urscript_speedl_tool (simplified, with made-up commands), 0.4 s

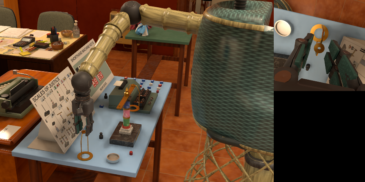R -213 850 1405, 0 100 0, -95 0 32, 36. Base. Camera 997, 1 42 91, 100 -3 0

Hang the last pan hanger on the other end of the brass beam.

speedl(in_tool([0.001, -0.002, 0.001, 0.00, 0.00, 0.00]), a=5)
rq_move(233)
set_base([0.000, 0.000, 0.000])
